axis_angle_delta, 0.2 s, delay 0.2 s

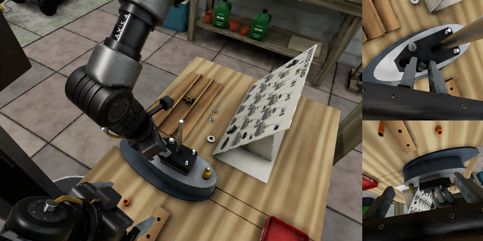R 466 -7 992, 17 56 -81, -96 29 0, 110. L 473 173 945, 32 30 -90, 69 -73 0, 22. Base. Camera 602 -128 1468, -18 61 -77, 94 34 5

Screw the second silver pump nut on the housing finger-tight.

right position: 0.0 0.0 0.0
left position: -0.1 -0.1 0.0; rotation: 0.00 -0.01 1.00 19.1
base: 0.0 0.0 0.0
